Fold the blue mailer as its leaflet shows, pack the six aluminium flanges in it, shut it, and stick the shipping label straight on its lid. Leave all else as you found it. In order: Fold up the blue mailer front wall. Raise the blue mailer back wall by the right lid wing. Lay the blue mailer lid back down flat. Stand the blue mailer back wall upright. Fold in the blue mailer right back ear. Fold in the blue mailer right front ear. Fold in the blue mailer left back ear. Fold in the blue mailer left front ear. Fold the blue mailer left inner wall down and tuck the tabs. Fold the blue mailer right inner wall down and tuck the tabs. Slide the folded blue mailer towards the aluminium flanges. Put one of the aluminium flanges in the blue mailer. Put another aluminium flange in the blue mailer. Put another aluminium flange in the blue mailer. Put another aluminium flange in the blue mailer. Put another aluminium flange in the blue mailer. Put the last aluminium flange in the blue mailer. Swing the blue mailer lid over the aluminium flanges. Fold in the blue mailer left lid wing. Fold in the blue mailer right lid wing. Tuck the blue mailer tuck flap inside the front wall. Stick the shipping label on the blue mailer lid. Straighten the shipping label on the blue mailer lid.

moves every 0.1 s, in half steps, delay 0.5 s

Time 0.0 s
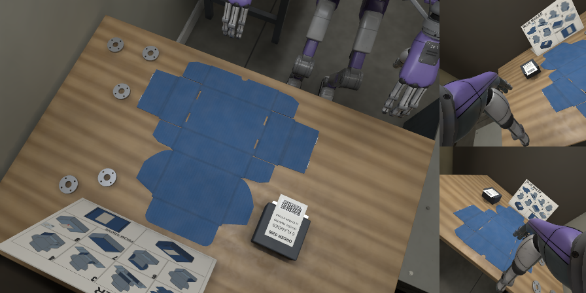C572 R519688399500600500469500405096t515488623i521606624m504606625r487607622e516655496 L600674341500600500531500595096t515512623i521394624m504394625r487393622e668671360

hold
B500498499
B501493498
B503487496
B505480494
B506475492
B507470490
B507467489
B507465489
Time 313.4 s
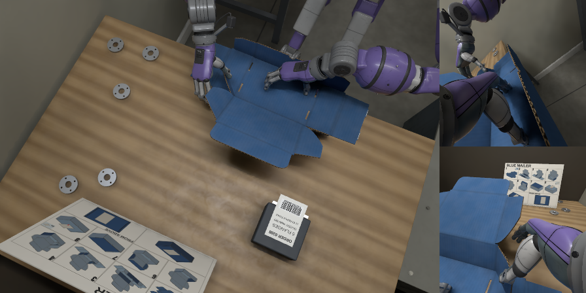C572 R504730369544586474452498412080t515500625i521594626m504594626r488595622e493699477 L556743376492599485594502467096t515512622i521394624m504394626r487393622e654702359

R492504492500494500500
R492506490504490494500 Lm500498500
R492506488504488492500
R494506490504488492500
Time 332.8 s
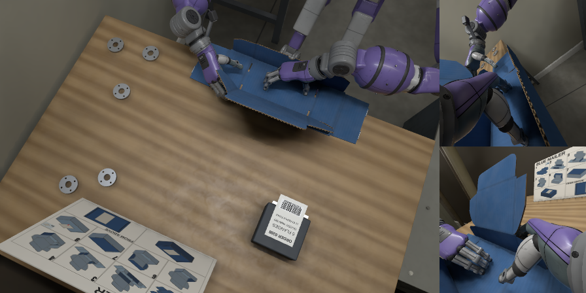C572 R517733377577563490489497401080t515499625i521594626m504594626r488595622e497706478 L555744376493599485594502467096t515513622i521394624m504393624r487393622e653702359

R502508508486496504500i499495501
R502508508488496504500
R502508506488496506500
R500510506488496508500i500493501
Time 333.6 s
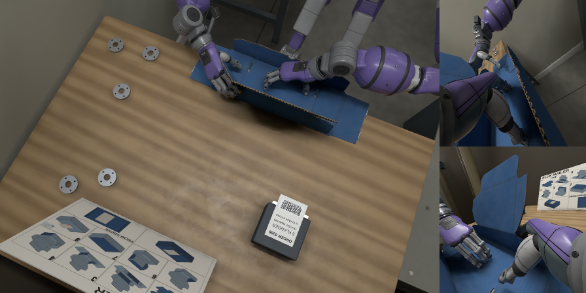C572 R518735379573566482494480402081t515499625i521596625m504594626r488595622e499709482 L555744376492599485594502467096t515513622i521395624m504394625r487393622e653702359

R504510510492494512500 Lt501495501
R504510510492492512500i501488502
R502512510494494510500i501487502
R500510506498496508500i501486502 L504536496i499500500
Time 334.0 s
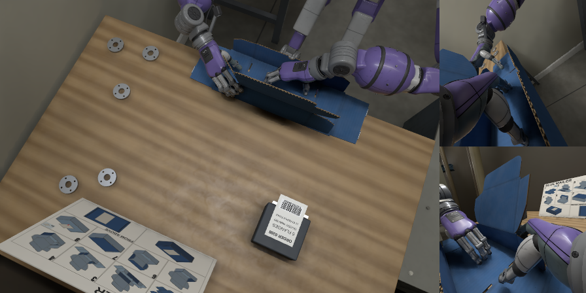C572 R518736380569569477499470405082t515499625i520598625m504594626r488595622e501711485 L555743376492599485594502467096t515513622i521394624m504394625r487393622e653702359

R500510504 Lt501495501
Ri500484502
Li500501500
R502508502i500483502
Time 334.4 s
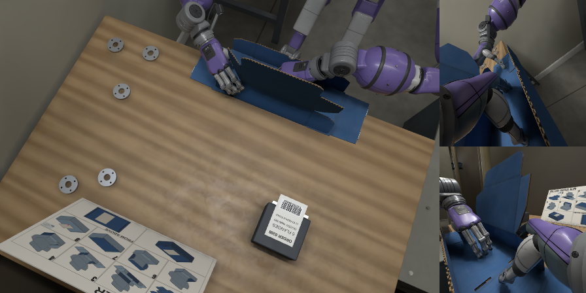C572 R518736382564572475504464407082t515499625i520598624m504595626r488595622e501711487 L555743376492599485594503467096t515513622i522394624m504394625r487393622e654702359

R502508502502498500500i500483501
Ri500482501
hold
Ri500483501
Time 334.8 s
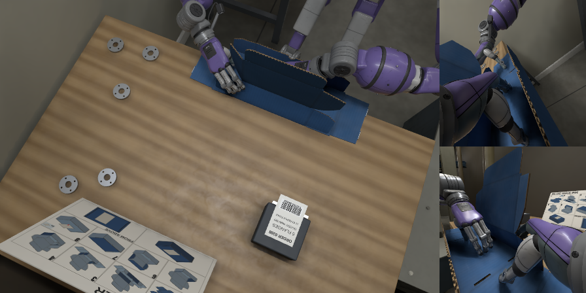C572 R518737382562574474506463407082t515499625i521598625m504595626r488595622e502711487 L555743376492599485594503467096t515513622i521394624m504394625r487393622e654702359

Ri499483501 Lm501501502
Li500502501
Ri499483501 Lt502495501i500504501
Li500505501
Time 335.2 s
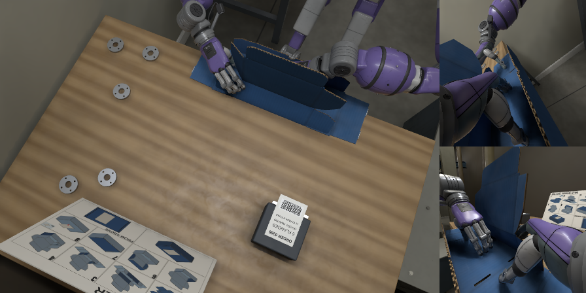C572 R518737382562574474506463407081t515499625i521596625m504594626r488595622e502712487 L555743376492599485594503467096t515513622i521394624m504394625r487393622e654702359

Ri500483501 Li500505501
Li500505502
Ri499483501 Li500507503
Li500507502
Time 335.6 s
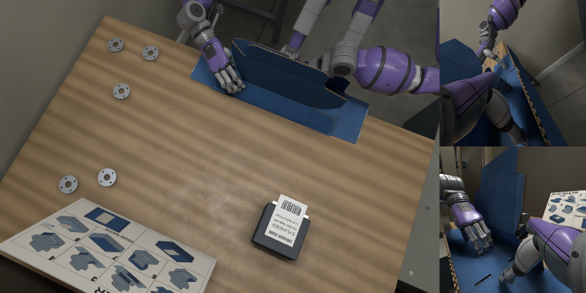C572 R518737382562574474506463407081t515499625i521595625m504594626r488595622e502712487 L555743376491598485594503467096t515513622i521394624m504394625r487393622e654702359

Li500505501m500501501
hold
Li501501500m500500501
Li501500500
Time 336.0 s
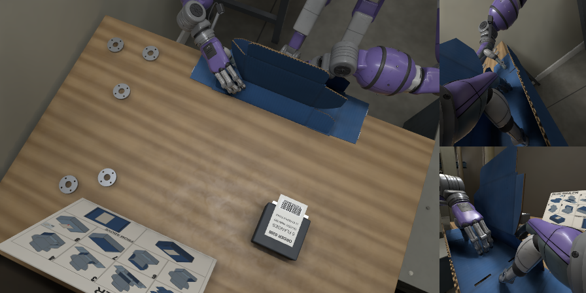C572 R518737382562574474506463408080t515499625i521594625m504594626r488595622e502712487 L555743376491598485594503467096t516513622i521397625m504394625r487393622e654702359

R498510502502498500500 Li501499499
Li501498499
Ri500489500 Li501496499
Ri500493500 Li501495498
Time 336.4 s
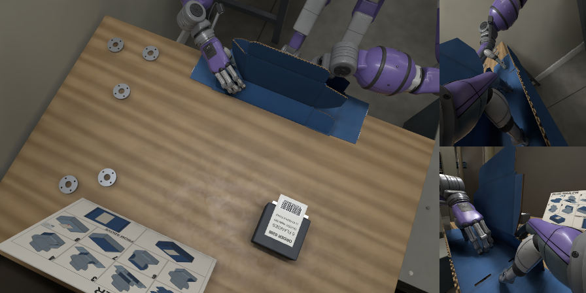C572 R518737382563574474506462408080t515499625i521594625m504594626r488595622e502712487 L555743376491598485594504466096t516514622i520400626m504394626r487393622e654702359

Ri500494500 Li501494498m499500500
Ri499496500 Li501494498m500501500
Ri499498500 Li501493498
Ri499499500 Li501493497m500501500
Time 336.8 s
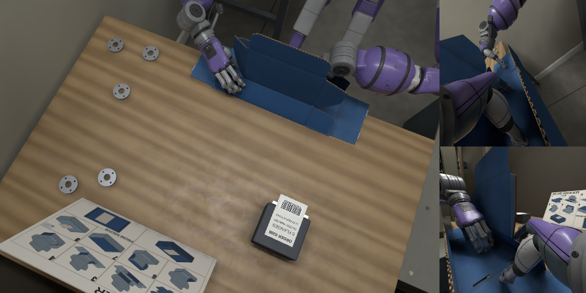C572 R518737383563574475507463408076t515499625i521587626m504594626r488595622e502712487 L555743376492599485594503466096t515514622i521401626m504394626r487393622e654702359

Ri500499500 Li501493498
Ri500499500
Ri500499500 Li500497499
Ri499500500 Li499500500m500502502
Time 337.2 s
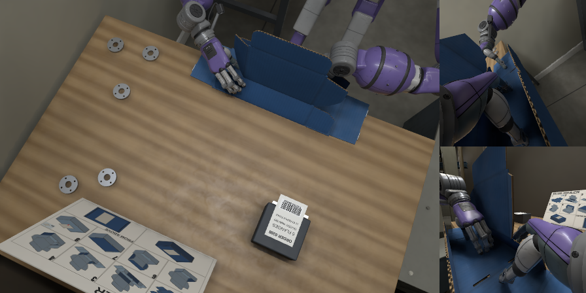C572 R518737383563574475507463408076t515499625i521587626m504594626r488595622e502712487 L556743376492599485594502466096t515513622i521399626m504393625r487393622e653702359

Ri499500500 Lt503495501i499503501
Ri500499500
Ri501499501 Li500503501
Lm500502502
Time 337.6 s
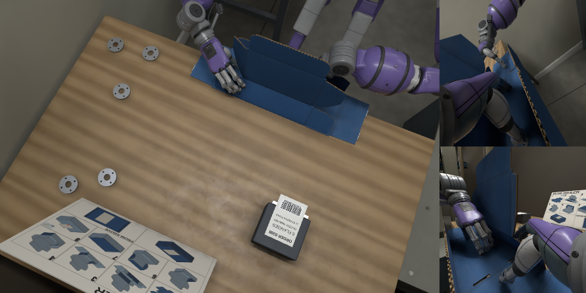C572 R518737383563574475507463408078t515499625i521591626m504594626r488595622e502712487 L555744376493599485594501467096t515513622i522391623m504393624r487393622e653702359

hold
Ri500497500
hold
R500502498 Lm500503502
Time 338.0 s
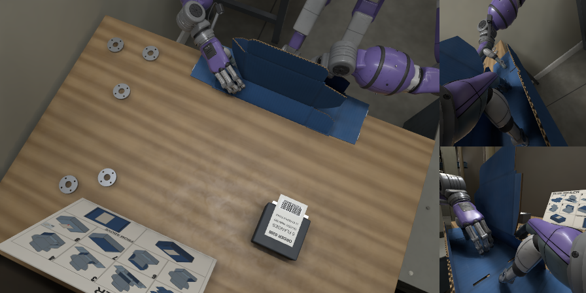C572 R518737383563574475507463407080t515499625i520594625m504594626r488595622e502712487 L555744376493599485594502466096t515513622i521393623m504393625r487393622e653702359

hold
Ri501496500
hold
Lt503495501
Ri501496501
hold
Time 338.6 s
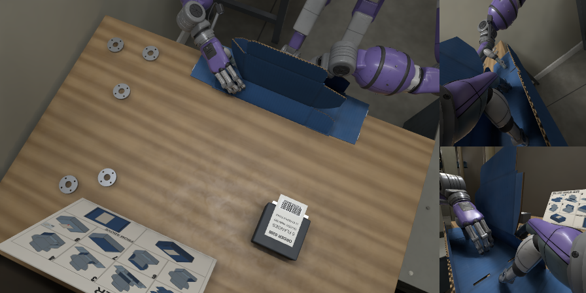C572 R518738383563574475507463407080t515499625i520595625m504594626r488595622e502712487 L555743376492599485594502466096t516513622i521394624m504393625r487393622e653702359

hold
hold
hold
Lm499503501
hold
hold
Ri501495501
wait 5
Ri500496500 Li500501500
Lm500503502
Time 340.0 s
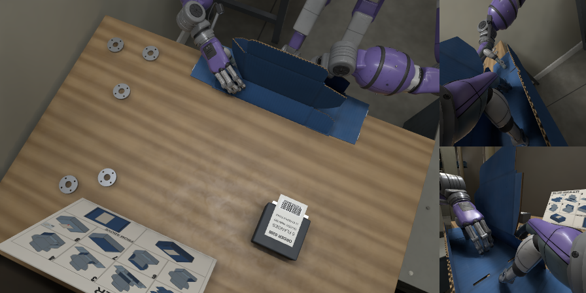C572 R518738383563574475507463407080t515499625i521594626m504594626r488595622e502712487 L555744376492599485594502466096t516514622i521394624m504393625r487393622e653702359

Li500502501
Li500505502
Li500501501
Ri500497501 Lm500504501
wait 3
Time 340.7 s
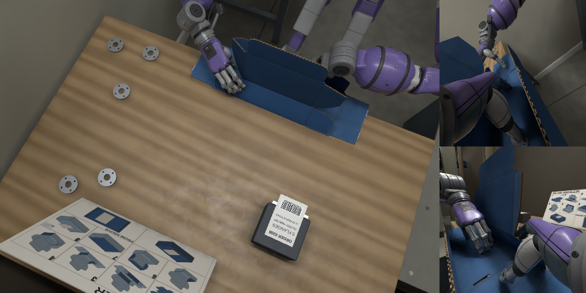C572 R518738383563574475507463407080t515499625i521594625m504594626r488595622e502712487 L555744376492599485594502466096t516513622i521395624m504393625r487393622e653702359

hold
Li500499499m500504502
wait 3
Li500497499
Ri501497500
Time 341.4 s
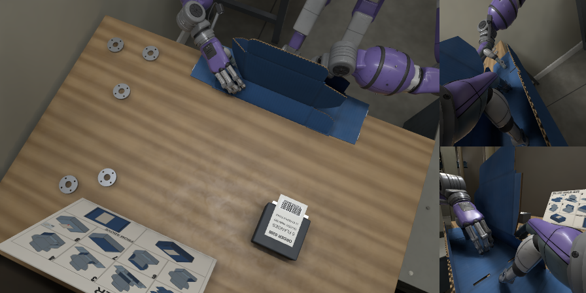C572 R518738383563574475507463407080t515499625i521594626m504594626r488595622e502712487 L555744376493599485594502466096t516514622i521395625m504393625r487393622e653702359

Li500496499
hold
hold
hold
Ri500497500 Li500501500
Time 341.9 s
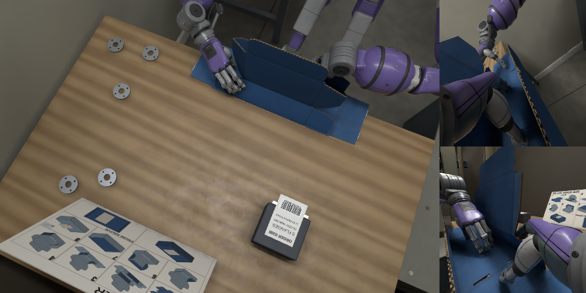C572 R518738383563574475507463407080t515499625i521594626m504594626r488595622e502712487 L555744376492599485594502466096t516514622i521396625m504394625r487393622e653702359

hold
hold
hold
hold
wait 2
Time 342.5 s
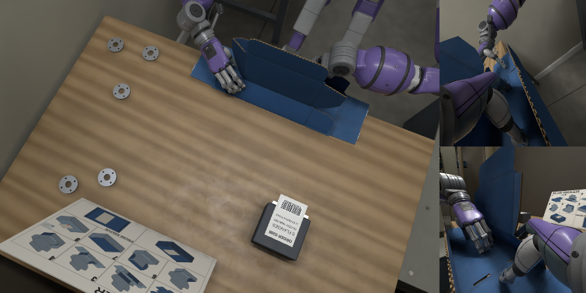C572 R518738383563574475507463407080t515499625i521594625m504594626r488595622e502712487 L555744376492599485594502466096t516514622i521394624m504394625r487393622e653702359

Ri500497501
hold
R500504502
R502506504i501497501
R502508504
R502508504
R504508504
R504508504i500495501
hold
Rt499499499i500494500
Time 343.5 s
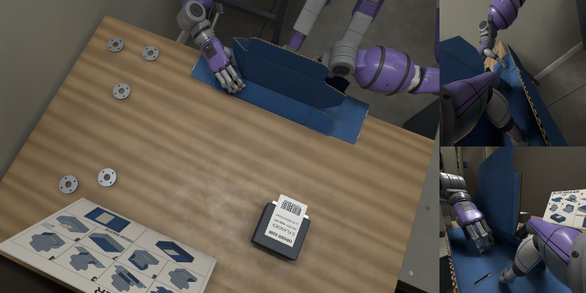C572 R519738383563574475507463407081t515499625i521595625m504594626r488595622e502712488 L555744376492599485594502466096t516514622i521394624m504394625r487393622e653702359

Rt499498499
Ri501494500
hold
Rt499497500i501494501
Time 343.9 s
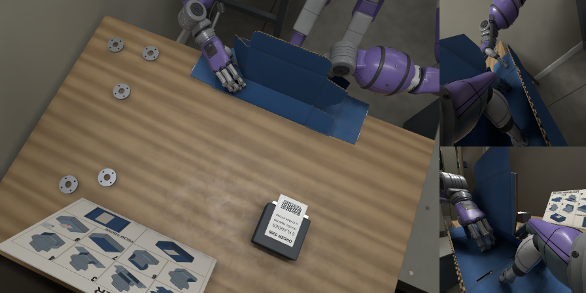C572 R519738384563574475507463407080t516500625i521596626m504594626r488595622e502712489 L555744376492599485594502466096t516514622i521394624m504394625r487393622e653702359

hold
Rt499497499
hold
Ri500494501
hold
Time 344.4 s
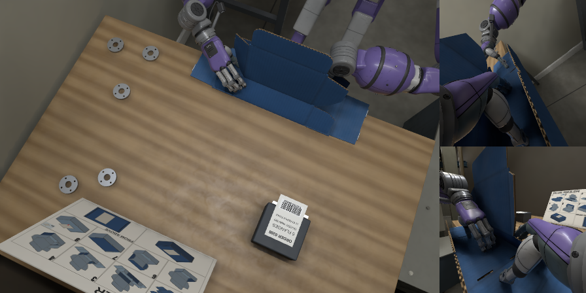C572 R519738385563574475507463407079t515500624i521595625m504594626r488595622e502712489 L555744376492599485594502466096t516514622i521394624m504394625r487393622e653702359

Rt499497500
hold
Rt498497500
hold
Rt498496500
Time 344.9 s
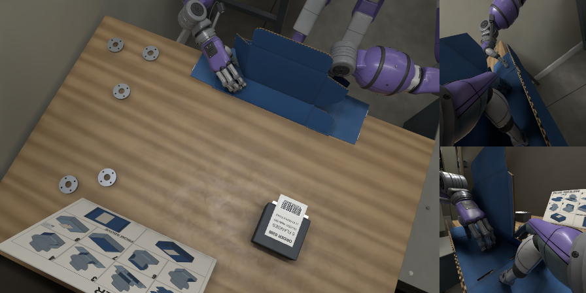C572 R519739385563574475507463407080t515500624i521594625m504594626r488595622e502712489 L555744376492599485594502466096t516514622i521394624m504394625r487393622e653702359

hold
hold
Rt498496499
hold
hold
Rt498495499
hold
hold
Ri501495500
hold
Rt498495498
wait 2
Lm500505501
Ri500496501
R496502494500498502500t498496500
R490496484498496504500 Li500501501m500505502
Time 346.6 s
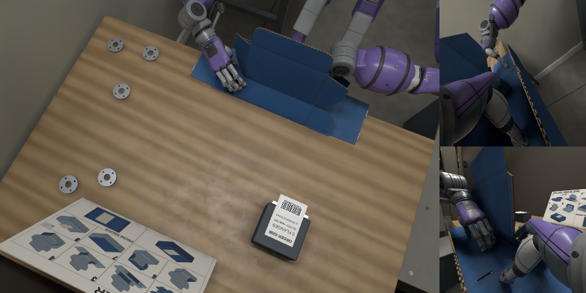C572 R519738384563574475507463407079t515500624i521594625m504594626r488595622e502711489 L555744376492599485594502466096t516514622i521394624m504394625r487393622e653702359

R478492472496494506500
R466496460496494508500t500502501e492498452
R456500460496496510500t501506501i500499500r500495500
R448504470498498510500t502511502i500499500m500498500r500499500
R444504486498498508500t502517501i499495500m500496500r500496500 Lm500505502
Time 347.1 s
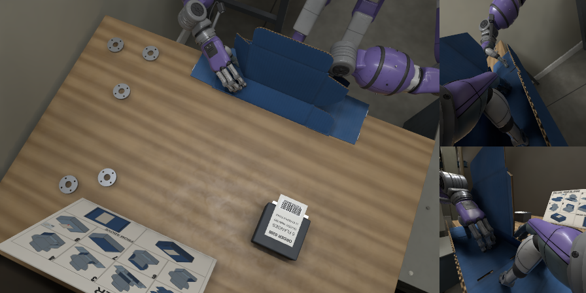C572 R519738384562574476508463407081t515498623i521594625m504594626r488595622e502711489 L555744376493599485594502466096t515514622i521394624m504394625r487393622e653702359

R436504502498500508500t501501500i500500499m500499500
R434502511498500508500t500500499i500497499m500495499r500496500
R434500515500502506500t499499499i500498500m500495500r500495500
R442496508498500506500t500508499i500491500m500490500r500491500
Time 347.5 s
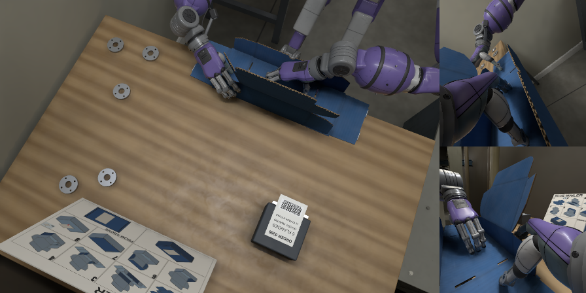C572 R513737378559577476513461409080t514497624i521590626m504594626r488594622e501711480 L555744376492599485594502466096t516514622i521394624m504394625r487393622e653702359

R446494500494494508500t500511500i500487500m500488500r499488500
R462494490492488506500t500512500i500488500m500488500r499488500
R486496482492486504500t500511500i500488500m500488500r500488500 Li501500500
R514500476494486502500t500502500i500495500m500495500r500495500 Lm500505502
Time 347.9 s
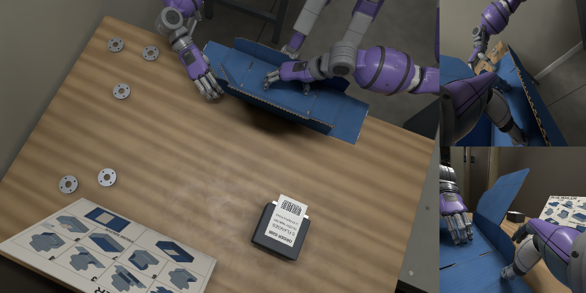C572 R500738377555580475516460410069t515506625i521588625m504591625r488590622e499710476 L555744376492599485594502466096t516514622i521394624m504394625r487393622e653702359

R532502474494486500500t500502500i500495500m500495500r500495500
R540502476496488498500t500503500i500495500m500495500r500495500
R538502480496492500500m500495500
R526502484498494500500t500505500i500495500m500495500r500494500
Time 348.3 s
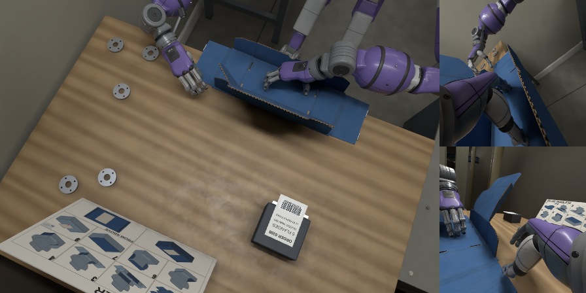C572 R489736378552581474522457412046t515516624i521576625m504578625r487578622e498707470 L555744376492599485594502466096t516514622i521394624m504394625r487393622e653702359

R512504492t500505500i500495500m500495500r500495500
Rt500505500i500495500m500495500r500494500
Rt500505500i500495500m500495500r500494500
Rt500505500i500495500m500495500r500494500 Li500501500
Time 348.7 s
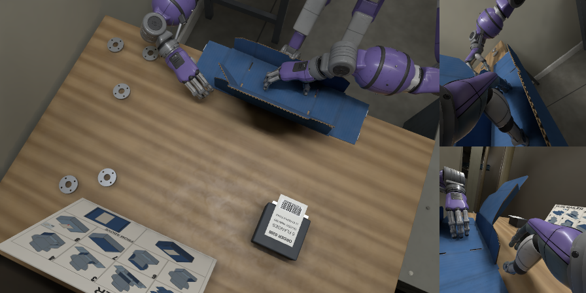C572 R495736374555580475530454417033t515521624i521568625m504570625r487570622e499708464 L555744376492599485594502466096t516514622i521394624m504394625r487393622e653702359

Rt500505500i500494500m500495500r500494500
Rt500505500i500494500m500495500r500494500
Rt500505500i500494500m500495500r500494500
Rt500505500i500495500m500494500 Li499502500
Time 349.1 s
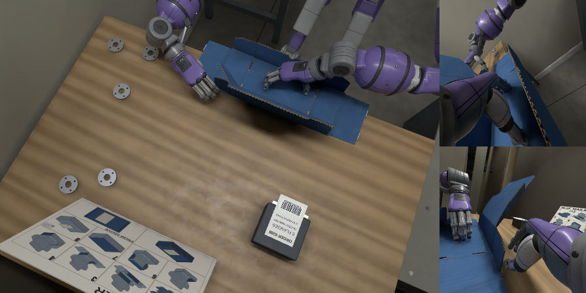C572 R499736372555580476532453418021t515527624i521562626m504564625r487563622e500709463 L555744376492599485594502466096t516514622i521394624m504394625r487393622e653702359

Rt500505500m500494500 Li499503501
Rt500505500 Li499505501
Rt500505500
Rt500504499i500498499m500499499 Li500505501
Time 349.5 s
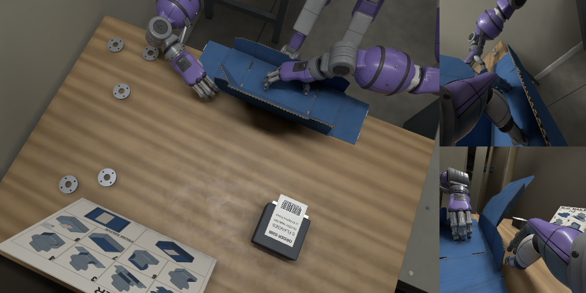C572 R499736372555580476532453418008t515533624i521554626m504557626r487555622e500709463 L555744376492599485594502466096t516514622i521395624m504394625r487393622e653702359

Rt501510496i499494497m500497498 Li500506502
Rt501517493i499490495m500496497 Li500507502
Rt504530485i498482491m501492495 Li500509502
Rt504528486m501493496
